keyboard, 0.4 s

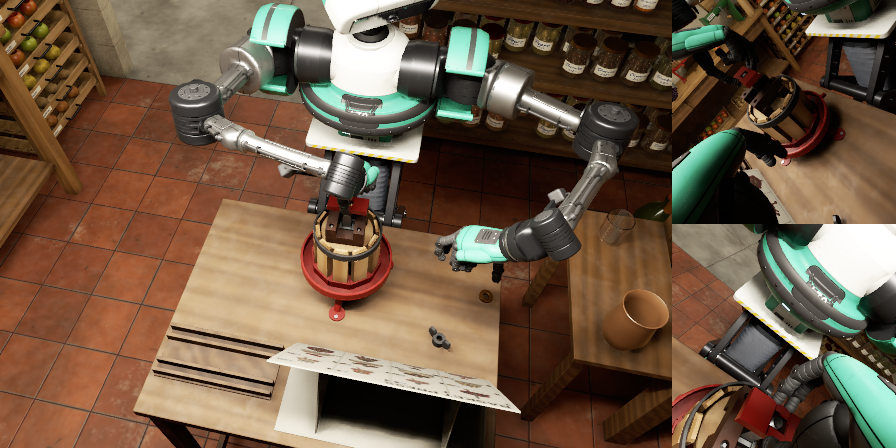R 25 856 684, 2 100 0, 22 0 98, 29, tips 15 24 124, 24 67 125, 7 68 125, -10 43 56, -22 42 51. L 252 873 545, 0 100 0, 85 0 -52, 90, tips 15 6 124, 24 -100 125, 6 -99 125, -10 -40 66, -22 -39 60. Base. Camera 1146, 0 81 59, 100 0 0

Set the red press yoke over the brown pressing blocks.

R> f10 s1 x14
